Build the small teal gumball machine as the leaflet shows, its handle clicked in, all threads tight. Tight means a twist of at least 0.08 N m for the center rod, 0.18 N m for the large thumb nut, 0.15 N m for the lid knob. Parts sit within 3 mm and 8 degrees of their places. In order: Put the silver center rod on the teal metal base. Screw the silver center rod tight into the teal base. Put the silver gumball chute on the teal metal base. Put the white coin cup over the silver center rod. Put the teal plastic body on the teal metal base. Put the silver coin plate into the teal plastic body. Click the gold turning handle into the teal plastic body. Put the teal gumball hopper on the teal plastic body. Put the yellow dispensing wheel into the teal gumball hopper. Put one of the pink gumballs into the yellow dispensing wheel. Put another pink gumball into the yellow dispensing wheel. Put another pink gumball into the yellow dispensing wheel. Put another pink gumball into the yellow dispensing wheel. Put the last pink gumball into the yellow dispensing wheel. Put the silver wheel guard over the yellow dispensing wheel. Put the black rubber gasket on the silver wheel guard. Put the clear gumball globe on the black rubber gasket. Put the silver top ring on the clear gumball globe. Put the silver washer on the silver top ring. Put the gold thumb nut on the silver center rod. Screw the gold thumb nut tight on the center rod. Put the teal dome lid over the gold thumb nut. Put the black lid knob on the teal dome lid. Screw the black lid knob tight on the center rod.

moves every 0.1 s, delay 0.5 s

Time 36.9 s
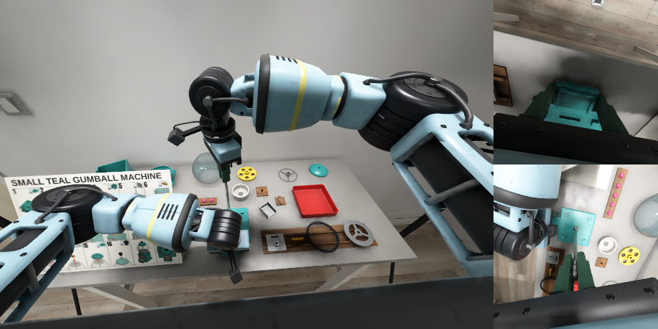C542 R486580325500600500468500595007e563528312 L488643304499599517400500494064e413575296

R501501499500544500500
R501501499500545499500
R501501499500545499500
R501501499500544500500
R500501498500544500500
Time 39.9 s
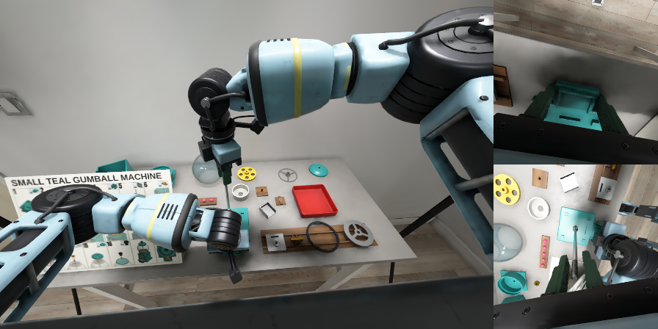C542 R487581325500600500571500430022e561515308 L488644304499599517400500494064e413575296

R500500500500451500500e500506502
R500500500500451500500
R500500500500450500500
R500501500500450500500
R500500500500450500500
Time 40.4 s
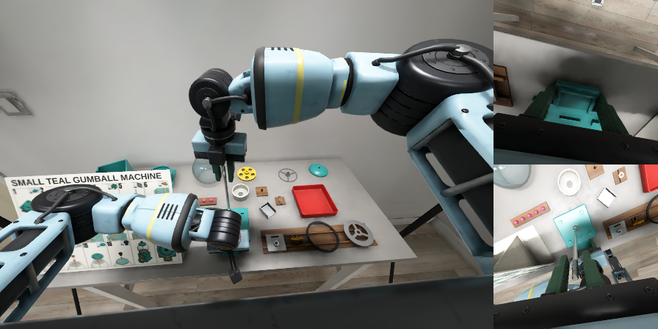C542 R487581325500600500600500507022e562522310 L488644304499599517400500494064e413575296

R500500500500450500500
R500500500500450500500
R500501500500450500500
R500500500500450500500
R500500500500450500500e500503501
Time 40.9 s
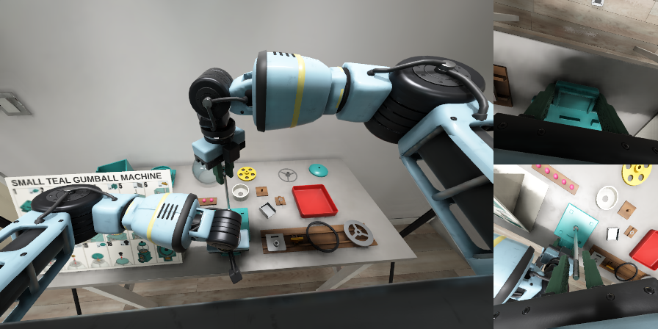C542 R487581325500600500545500589022e563526312 L488644304499599517400500494064e413575296

R500500500500450500500
R499500500500450500500
R499500500500451500500
R500500500500450500500
R501501500499450499500
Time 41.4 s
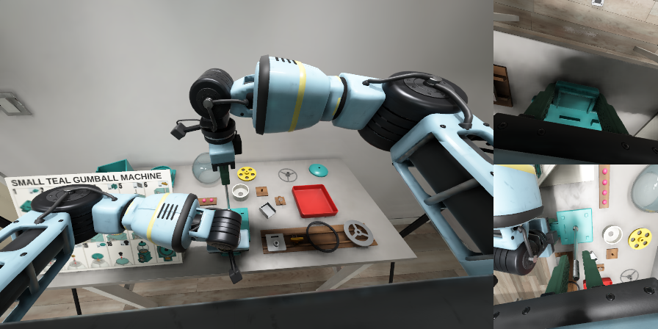C542 R487581325500600500463500593022e563529313 L488644304499599517400500494064e413575296

R500500500500450499500
R499500500500451500500
R500500500500451500500
R500500500500451500500
R500500500500450500500
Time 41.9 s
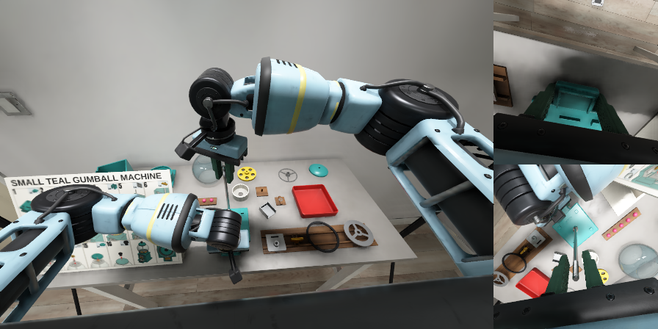C542 R487581325500600500403500523022e563533313 L488643304499599517400500494064e413575296

R500501500500450500500e500501500
R500500499500454500500
R500499500500471500500
hold
R500500500
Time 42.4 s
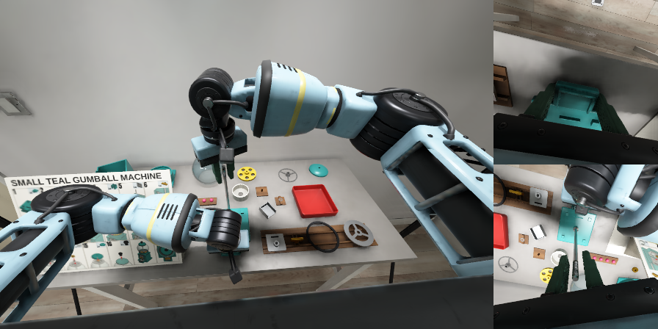C542 R487581325500600500430500428022e562536314 L488643304499599517400500494064e413575296

hold
R500500500500500500478
hold
hold
hold
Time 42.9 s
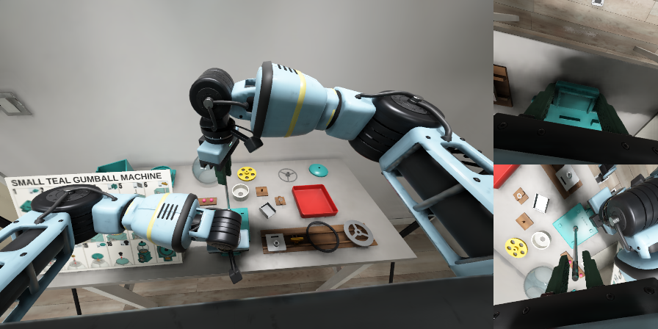C542 R487581325500600500468500405022e562536314 L488644304499599517400500494064e413575296

hold
hold
hold
hold
R500500499500511500500
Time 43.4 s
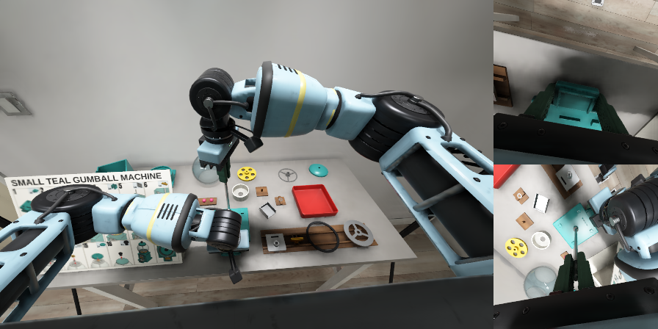C542 R487581325500600500468500405007e562536314 L488644304499599517400500494064e413575296

R500500499500524500500
R500500500500536500500
R500501500500546500500
R500501499500550500500
R500501500500551500500
R500501500500551500500
R500501499500552500500e500493499
R500501499500552500500
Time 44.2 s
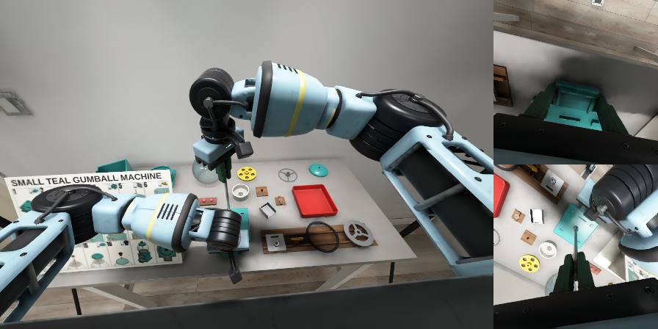C542 R487581325500600500425500433007e562535314 L488644304499599517400500494064e413575296

R500501499500551500500
R500501500500551500500
R500501500500551500500
R500501499500551500500
R500501499500552500500e500491498
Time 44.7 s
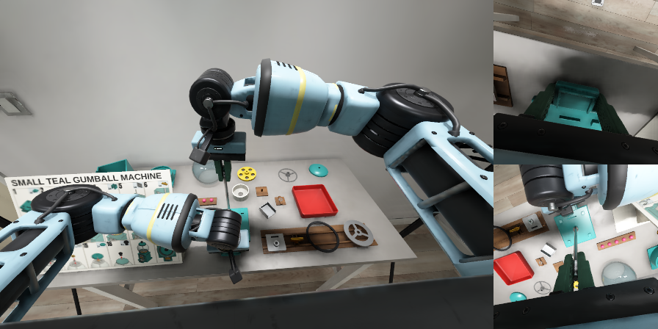C542 R487581325500600500403500524007e563532313 L488644304499599517400500494064e413575296

R500501500500552500500
R500501500500551500500
R500501500500551500500
R500501500500552500500
R500501499500551500500
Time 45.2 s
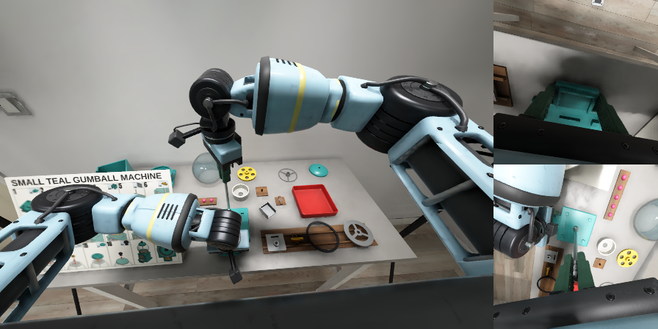C542 R487581325500600500465500594007e563529312 L488644304499599517400500494064e413575296

R500501499500551500500
R500500499500552500500e499489497
R500500499500551500500
R500500499500551500500
R500500499500551500500
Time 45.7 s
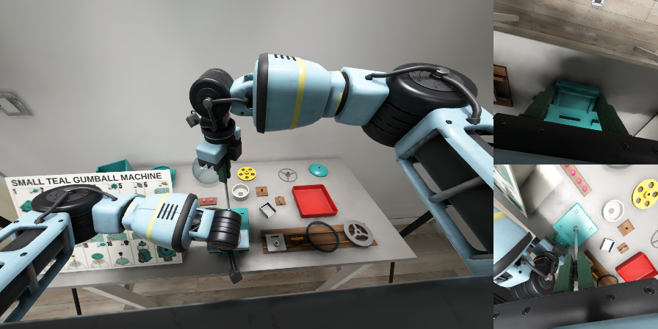C542 R487581326500600500558500582007e563526312 L488644304499599517400500494064e413575296

R500501499500552500500
R500501499500551500500
R500501499500551500500e497487495
R500501499500551500500
R500501499500551500500
